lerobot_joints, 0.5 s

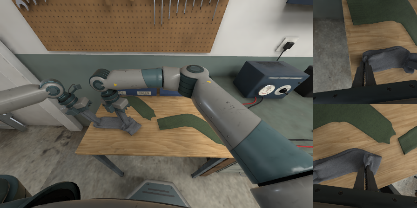R joints 89 -17 -91 83 -86 98 -60, 432 214 49, -6 -16 -98, -33 -93 18, 5. L joints 68 84 -76 123 96 -71 46, 441 396 17, 5 -31 -95, 15 -94 32, 4. Torso joints 605. Base. Head 6 46. Camera 134 13 531, 68 8 -73, 11 -99 0
{"right_j1.pos": 88.5, "right_j2.pos": -16.7, "right_j3.pos": -90.7, "right_j4.pos": 83.2, "right_j5.pos": -86.3, "right_j6.pos": 98.0, "right_j7.pos": -60.1, "right_grip.pos": 4, "left_j1.pos": 68.1, "left_j2.pos": 83.8, "left_j3.pos": -76.0, "left_j4.pos": 123.4, "left_j5.pos": 96.2, "left_j6.pos": -71.0, "left_j7.pos": 46.1, "left_grip.pos": 3, "t1.pos": 605.1, "forward.pos": 0.0, "left.pos": 0.0, "turn_left.pos": 0.0, "pan.pos": 6.4, "tilt.pos": 46.3}

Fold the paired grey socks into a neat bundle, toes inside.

{"right_j1.pos": 87.0, "right_j2.pos": -19.5, "right_j3.pos": -92.0, "right_j4.pos": 77.9, "right_j5.pos": -89.6, "right_j6.pos": 94.6, "right_j7.pos": -63.0, "right_grip.pos": 16, "left_j1.pos": 67.9, "left_j2.pos": 84.0, "left_j3.pos": -76.0, "left_j4.pos": 123.1, "left_j5.pos": 96.9, "left_j6.pos": -70.6, "left_j7.pos": 45.4, "left_grip.pos": 0, "t1.pos": 605.2, "forward.pos": 0.0, "left.pos": 0.0, "turn_left.pos": 0.0, "pan.pos": 6.4, "tilt.pos": 46.3}
